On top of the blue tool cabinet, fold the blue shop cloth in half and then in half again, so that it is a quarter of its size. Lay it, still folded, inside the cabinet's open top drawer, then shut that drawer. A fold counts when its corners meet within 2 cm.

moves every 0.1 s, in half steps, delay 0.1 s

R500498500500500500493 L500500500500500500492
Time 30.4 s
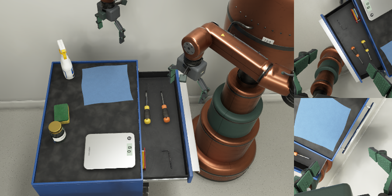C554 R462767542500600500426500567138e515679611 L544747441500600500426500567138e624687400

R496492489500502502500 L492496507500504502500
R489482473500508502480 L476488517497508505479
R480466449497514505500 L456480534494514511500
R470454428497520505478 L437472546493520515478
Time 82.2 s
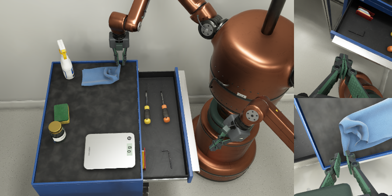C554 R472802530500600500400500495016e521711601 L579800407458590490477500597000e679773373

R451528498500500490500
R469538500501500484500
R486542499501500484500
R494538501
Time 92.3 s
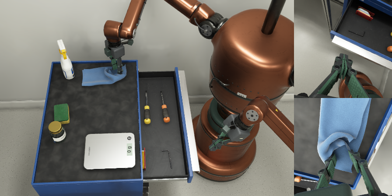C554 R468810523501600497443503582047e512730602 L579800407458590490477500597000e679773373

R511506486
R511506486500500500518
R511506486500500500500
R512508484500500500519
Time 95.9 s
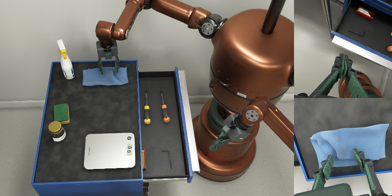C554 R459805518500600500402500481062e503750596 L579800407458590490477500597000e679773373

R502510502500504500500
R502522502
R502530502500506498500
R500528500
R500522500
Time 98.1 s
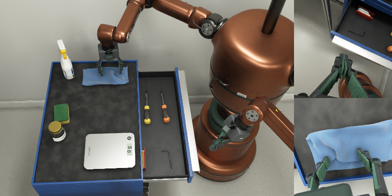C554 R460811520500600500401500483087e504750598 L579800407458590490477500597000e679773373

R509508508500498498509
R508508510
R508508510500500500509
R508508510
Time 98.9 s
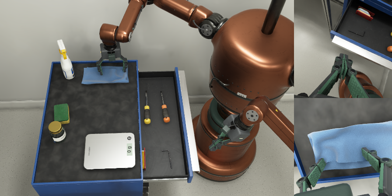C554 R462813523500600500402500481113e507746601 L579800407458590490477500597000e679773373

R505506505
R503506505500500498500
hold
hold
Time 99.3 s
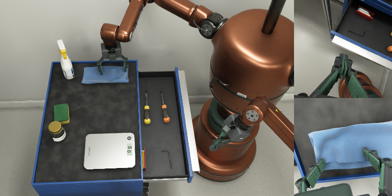C554 R463813523500600500402500481114e507744601 L579800407458590490477500597000e679773373

hold
R504506503500498498503
R505508505500496498506
R507508508500494498500
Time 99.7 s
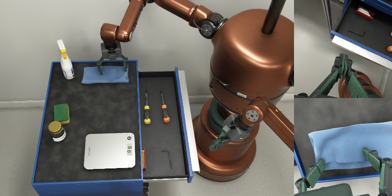C554 R463813524500600500402500480117e508744601 L579800407458590490477500597000e679773373

R505506507500492498504
R507506508500492498500
R505506505500494500500
hold
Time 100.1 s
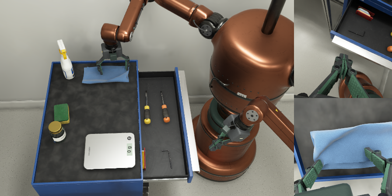C554 R464814525501600500403501476125e508743602 L579800407458590490477500597000e679773373

R503506505500498502503
R499506504
R497504504500502500503
R496506501500504500500
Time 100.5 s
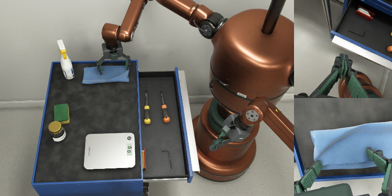C554 R464814525500600500403500475130e509741603 L579800407458590490477500597000e679773373

R494506501500504500504
R494506501500504500500
R493506503500504500500
hold
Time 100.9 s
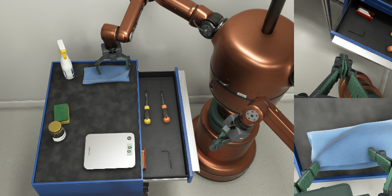C554 R463815525500600500403500477136e509742603 L579800407458590490477500597000e679773373

hold
hold
R500486500
R498470502500500502490
R489458502500498502500
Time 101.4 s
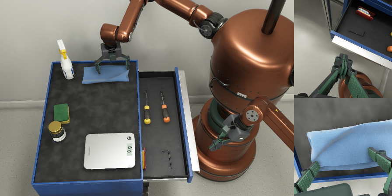C554 R463815526501600500402500478136e508743602 L579800407458590490477500597000e679773373

R481458504500494502478
R471466504500490500500
R460476506500488500476
R456482507500486500500
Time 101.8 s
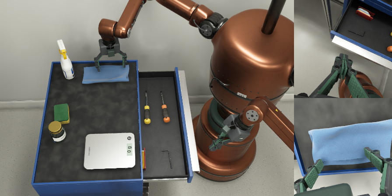C554 R460808526500600499403499476116e509741602 L579800407458590490477500597000e679773373

R455484509502486502480
R455488509502486502500
R453490509500486502477
R451496508500486500500
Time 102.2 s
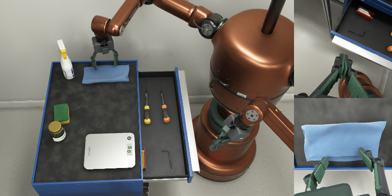C554 R452805527499600500405499467090e506746599 L579800407458590490477500597000e679773373

R451498508500486502483
R455500509502486502500
R461500508502488502500
R474500505
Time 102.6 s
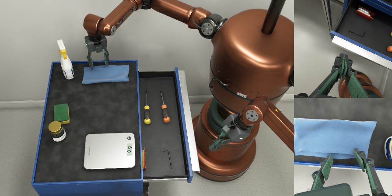C554 R443805529499600499409499459064e503751596 L579800407458590490477500597000e679773373

hold
hold
hold
hold
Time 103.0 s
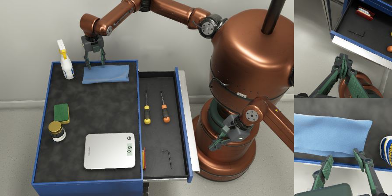C554 R440805529499600500410499457064e502752594 L579800407458590490477500597000e679773373

hold
R500510500
R500522500498500500500
R500528500
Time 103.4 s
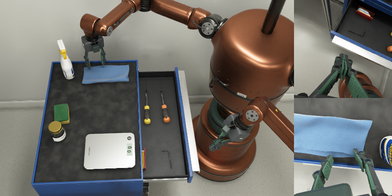C554 R440806529499600500410499457064e502752594 L579800407458590490477500597000e679773373

R500526500
R500520500
R502516498
hold
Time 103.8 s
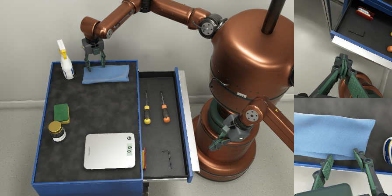C554 R440810529499600499410499457064e502754594 L579800407458590490477500597000e679773373

R500508500500500500503
R498508502500506500500
R498508502500512500504
R495508503500516502500
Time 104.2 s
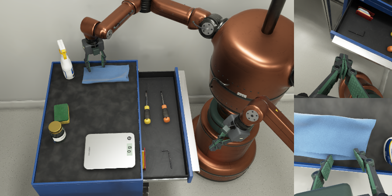C554 R440810529499600499409499458068e502754594 L579800407458590490477500597000e679773373

R495508505500516502500
R495508505500516500500
R495508505500516500500
R495508503
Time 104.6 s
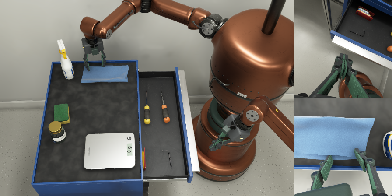C554 R439810530499600499406499467070e502754594 L579800407458590490477500597000e679773373

hold
hold
hold
R498508500500502500505
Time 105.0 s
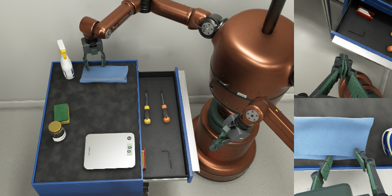C554 R439810530499600499405499470070e502755594 L579800407458590490477500597000e679773373

R496510499500500500509
R494510499
hold
R496506499
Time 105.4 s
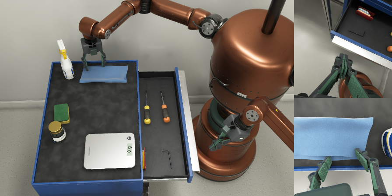C554 R438811530499600499405499470079e502755593 L579800407458590490477500597000e679773373

R498504502500502500495
R498488502
R502468500500502500490
R513450497500502502500
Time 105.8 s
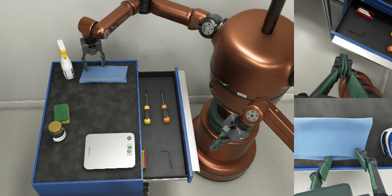C554 R438810530500600499404500470073e501756593 L579800407458590490477500597000e679773373

R530440492500506502490
R560452486502512502489
R586470479500518502484
R606484473500522502500
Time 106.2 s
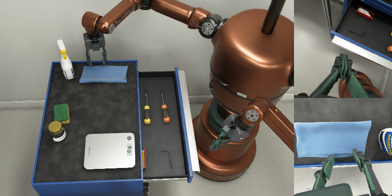C554 R444801528498600499403498475056e503750595 L579800407458590490477500597000e679773373

R612486470500524502488e540412535
R610488472500522502500
R606490471500522502488
R599498474498520500500e555352489
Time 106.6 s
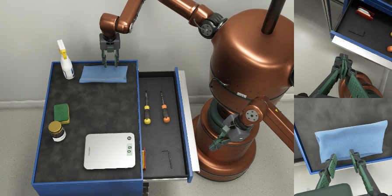C554 R462799524495600500401495488040e509736601 L579800407458590490477500597000e679773373

R591506476498520500500e549376482
R569518484498516500500e531428488
R541530490e511476496
R519528496e500502502
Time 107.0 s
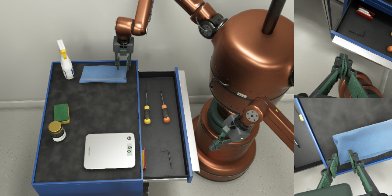C554 R477800520494600501400494499034e517715600 L579800407458590490477500597000e679773373

hold
hold
hold
hold
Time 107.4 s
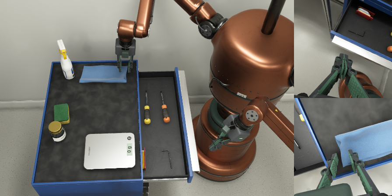C554 R478803520495600500400495500034e517715600 L579800407458590490477500597000e679773373

hold
R496514501498498498503
R493528503499496496500
R493534503
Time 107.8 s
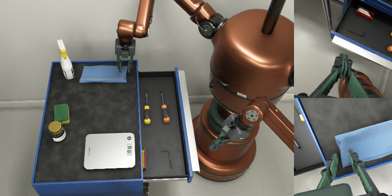C554 R478804520495600499400495499034e517716600 L579800407458590490477500597000e679773373

R493530503
R498524502
R500518500
R500512500
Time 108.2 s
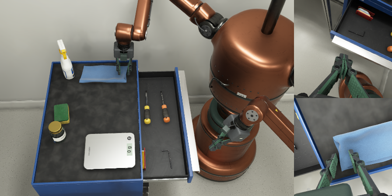C554 R477810520497600499400497498037e514722601 L579800407458590490477500597000e679773373

R500506500
hold
hold
hold
R500506500500500500495
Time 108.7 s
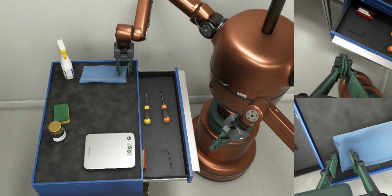C554 R477810520497600499400497498037e514724601 L579800407458590490477500597000e679773373

R498506500
R496506501500500500490
R494508501500500502500
R494506501500500502494
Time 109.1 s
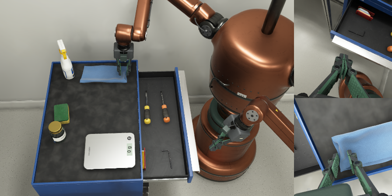C554 R477810520497600500400497498027e513725601 L579800407458590490477500597000e679773373

R494506501
R492506500500500502493
R492506500
R494506501500500500494
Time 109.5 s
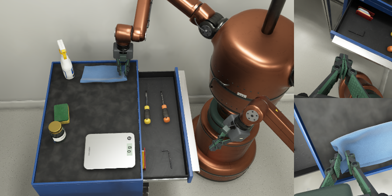C554 R476810520496600499400495498018e513726601 L579800407458590490477500597000e679773373

R494506501
R492506500500500500493
R492506500500500500494
R491506502500500500495
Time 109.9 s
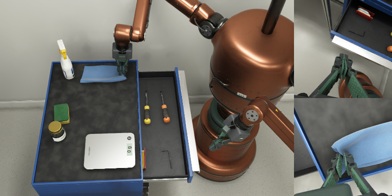C554 R474811520495600499400495498006e512728602 L579800407458590490477500597000e679773373

R493506503
R494506501
R494506501
R494502501
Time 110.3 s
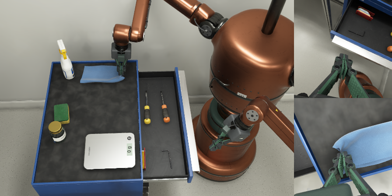C554 R473811520495600499400495498003e512730602 L579800407458590490477500597000e679773373

R489490502500500498500
R485474501
R482462500500500498500
R484458501500500498500
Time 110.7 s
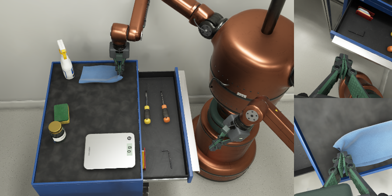C554 R471808520496600499400496497002e511732602 L579800407458590490477500597000e679773373

R490470500
hold
hold
hold
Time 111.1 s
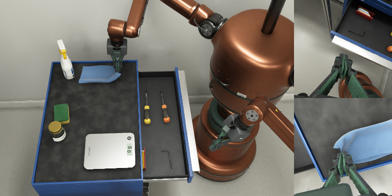C554 R469804520497600499400497497002e510734601 L579800407458590490477500597000e679773373

R490484500
R477466501
R469454500
R469456502502500500500
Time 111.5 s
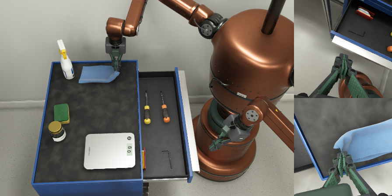C554 R467800520497600499400497498002e509735601 L579800407458590490477500597000e679773373

R480470500
hold
hold
hold
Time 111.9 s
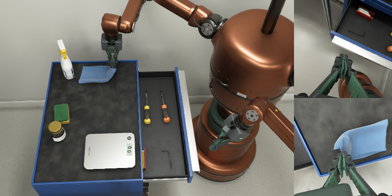C554 R464796520497600500400497497002e507739599 L579800407458590490477500597000e679773373

hold
R484488501500500502500
R464478499499500504500
R443468498499500504500
R433468498501500504500
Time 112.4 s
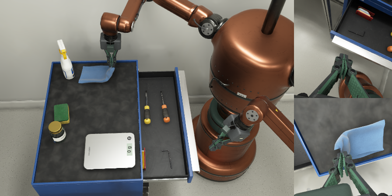C554 R461794520496600500400496498002e506740598 L579800407458590490477500597000e679773373

R423476498501500506500
R416492499500500508500
R418512499500500510500
R425528499500500510500
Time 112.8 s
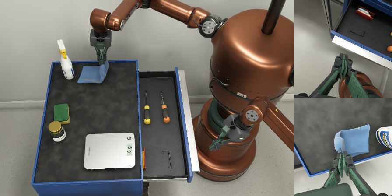C554 R449790519493600500400493497002e501747592 L579800407458590490477500597000e679773373

R435540499501500513500
R445548499501500515500
R453546500499500514500
R463542500500500512500
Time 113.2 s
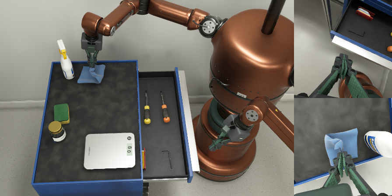C554 R436796519488599500401488498002e499753587 L579800407458590490477500597000e679773373

R475526501
hold
hold
hold
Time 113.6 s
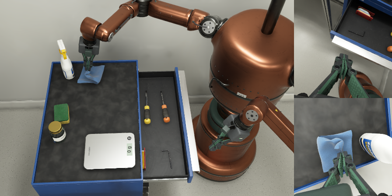C554 R431801519483599500402483498002e498756587 L579800407458590490477500597000e679773373

hold
R492508500499506504500
R482518500500512508500
R475526501500514510500
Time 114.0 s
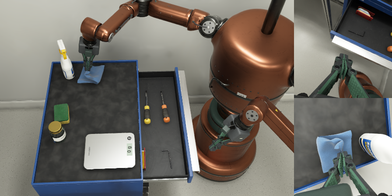C554 R431801519482598500402482498002e498756587 L579800407458590490477500597000e679773373

R473528501500512508500
R477524501499508506500
R484520501500504502519
R492514500
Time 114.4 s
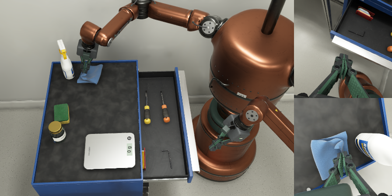C554 R427806519478597501403478505002e498759586 L579800407458590490477500597000e679773373

R498504500
R504478499
R510456500
R521452498499500494496
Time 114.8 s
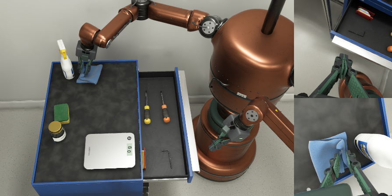C554 R426807519477597501403477506022e498759585 L579800407458590490477500597000e679773373

R531466498499500485491
R542490503498500479500
R549510508498500479500
R547528512499502484500
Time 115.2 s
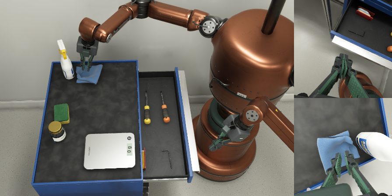C554 R430801519483599501402483506013e498757585 L579800407458590490477500597000e679773373

R535536509
R519538506
R510534502
R504524501
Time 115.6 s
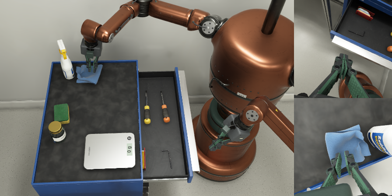C554 R437806520490600501401490507013e499757588 L579800407458590490477500597000e679773373

R500512500498500498510
R496506501499500496500
R491502502499500494519
R487500501
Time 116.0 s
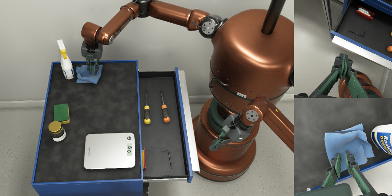C554 R437809521492600500401492507017e499758588 L579800407458590490477500597000e679773373

R485500501501498496517
R485502501501498496500
R485502501501500496515
R487502501
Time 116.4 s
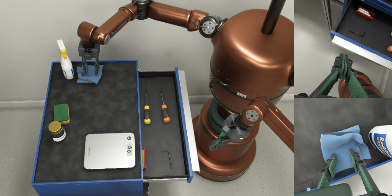C554 R434809521495600500400495506041e498759585 L579800407458590490477500597000e679773373

R487502501500500498515
R485502501
R485504501
R489504502499500496500
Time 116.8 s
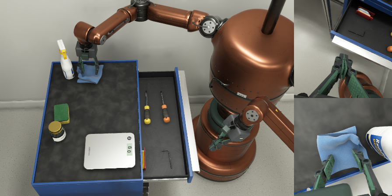C554 R432810521497600500400497506060e497760583 L579800407458590490477500597000e679773373

R494504501499500494500
R496488501
R500472500
R508460500
